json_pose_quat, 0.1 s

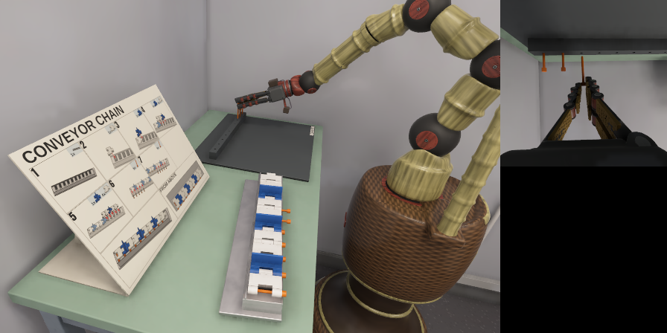R 686 -163 114, 91 17 -38, -18 98 0, 8. Camera 310 915 485, 24 -83 -51, -95 -32 6
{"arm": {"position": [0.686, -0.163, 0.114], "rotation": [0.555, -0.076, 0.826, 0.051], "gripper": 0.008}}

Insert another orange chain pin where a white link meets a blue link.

{"arm": {"position": [0.675, -0.149, 0.123], "rotation": [0.543, -0.105, 0.831, 0.055], "gripper": 0.000}}
